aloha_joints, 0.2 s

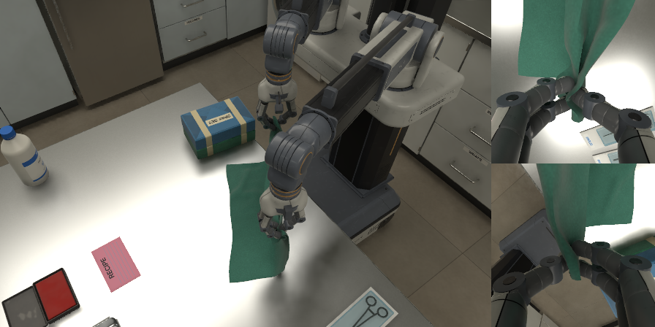R joints -37 104 125 0 -104 69, 473 149 1054, 0 0 -100, 85 -53 0, 0, tips 0 -6 143, 12 7 144, -12 7 144. L joints 21 100 223 0 -100 -46, 643 394 1032, 0 -1 -100, -91 42 0, 0, tips 0 6 144, 12 -7 145, -12 -7 145. Torso joints 655. Camera 963 734 1810, -36 -53 -77, -82 57 0
[0.363, 1.746, 0.223, 0.005, -1.746, -0.799, 0.00, 0.000, 0.006, 0.144, 0.012, -0.007, 0.145, -0.012, -0.007, 0.145, -0.645, 1.820, 0.125, 0.003, -1.817, 1.202, 0.00, 0.000, -0.006, 0.143, 0.012, 0.007, 0.144, -0.012, 0.007, 0.144, 0.655]

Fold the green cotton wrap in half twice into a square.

[0.367, 1.743, 0.220, 0.005, -1.742, -0.803, 0.00, 0.000, -0.002, 0.139, 0.012, 0.000, 0.143, -0.012, 0.000, 0.142, -0.651, 1.814, 0.123, 0.004, -1.812, 1.208, 0.00, 0.000, -0.001, 0.140, 0.012, 0.002, 0.143, -0.012, 0.003, 0.143, 0.655]
